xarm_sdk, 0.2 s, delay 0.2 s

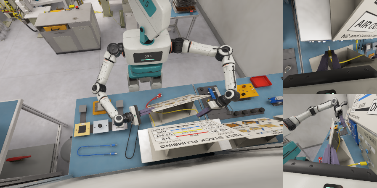R 472 5 185, -31 93 -22, 85 16 -50, 2. L 540 341 154, 14 -46 -88, 13 -87 47, 14. Base. Camera 795 -100 1060, -46 3 -89, 9 100 -1
right.set_servo_cartesian([471.9, 4.7, 185.5, -114.2, -56.9, 39.0])
right.set_gripper_position(16)
left.set_servo_cartesian([540.4, 341.3, 153.9, 151.7, -3.6, 10.4])
left.set_gripper_position(96)
base.move(0.0, 0.0, 0.0)

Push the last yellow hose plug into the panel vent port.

right.set_servo_cartesian([471.4, 4.2, 185.5, -114.3, -56.9, 39.3])
right.set_gripper_position(1)
left.set_servo_cartesian([540.2, 355.6, 127.0, 141.0, -2.5, 12.3])
left.set_gripper_position(0)
